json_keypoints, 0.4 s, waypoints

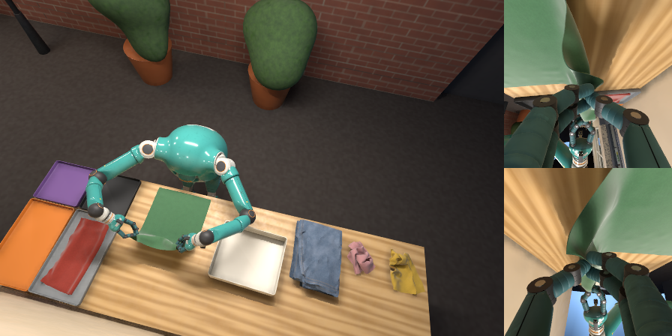R 575 -130 983, 13 66 -74, -99 3 -14, 0, tips 0 -6 145, 12 6 145, -12 4 146. L 575 123 983, 13 -67 -73, 99 3 15, 0, tips 0 6 145, 12 -1 145, -12 -3 147. Base. Camera 848 501 2483, -48 -6 -87, -23 97 5
{"right": {"points": [559.7, -209.9, 1071.1, 584.8, -130.4, 984.2, 565.0, -129.8, 981.3], "thumb": [0.0, -5.7, 144.8], "index": [11.5, 6.1, 145.4], "middle": [-11.5, 3.9, 145.9]}, "left": {"points": [559.3, 203.0, 1071.1, 584.7, 123.3, 984.5, 565.0, 122.7, 981.5], "thumb": [0.0, 5.7, 144.8], "index": [11.5, -0.7, 145.2], "middle": [-11.5, -3.4, 147.1]}, "base": [0.0, 0.0, 0.000]}

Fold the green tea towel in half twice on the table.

{"right": {"points": [559.8, -209.8, 1068.7, 584.8, -130.4, 981.7, 565.0, -129.8, 978.9], "thumb": [0.0, 18.8, 129.1], "index": [11.5, -12.5, 136.2], "middle": [-11.5, -15.5, 135.3]}, "left": {"points": [559.2, 203.0, 1068.6, 584.5, 123.5, 981.8, 564.7, 122.9, 978.9], "thumb": [0.0, -18.9, 129.7], "index": [11.5, 16.2, 135.3], "middle": [-11.5, 18.1, 135.1]}, "base": [0.2, 0.0, 0.000]}
